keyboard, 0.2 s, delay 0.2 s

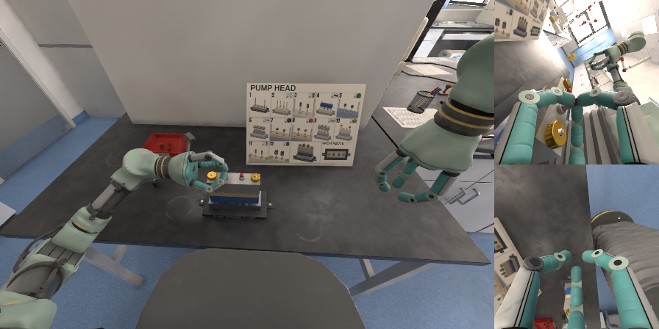R 305 293 224, 0 100 0, -68 0 -73, 21, tips 0 -18 147, 16 10 146, -16 9 147. L -53 350 324, 100 1 -6, 1 -100 -1, 5, tips 0 10 132, 10 -6 132, -9 -5 132. Base. Head 3 45. Camera 1332, 0 71 70, 100 0 0

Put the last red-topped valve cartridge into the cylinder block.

L> x5
